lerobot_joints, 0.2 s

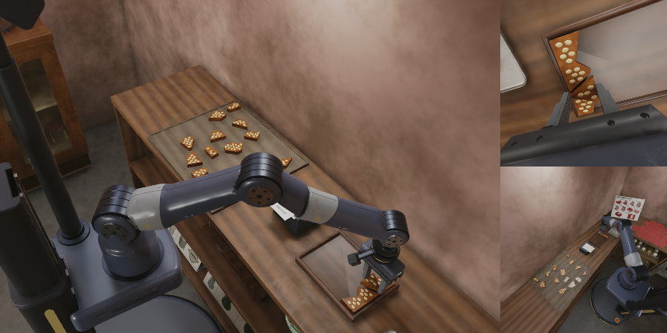R joints 34 72 37 0 71 141, 596 -359 53, 0 0 -100, -9 100 0, 46. Torso joints 497. Base. Camera -22 -787 1130, 35 63 -69, 87 -49 0
{"j1.pos": 33.8, "j2.pos": 71.6, "j3.pos": 37.4, "j4.pos": -0.2, "j5.pos": 71.0, "j6.pos": 141.0, "grip.pos": 42, "t1.pos": 496.5, "forward.pos": 0.0, "left.pos": 0.0, "turn_left.pos": 0.0}

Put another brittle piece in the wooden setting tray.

{"j1.pos": 33.7, "j2.pos": 71.5, "j3.pos": 37.9, "j4.pos": -0.2, "j5.pos": 70.5, "j6.pos": 141.1, "grip.pos": 38, "t1.pos": 496.5, "forward.pos": 0.0, "left.pos": 0.2, "turn_left.pos": 0.0}
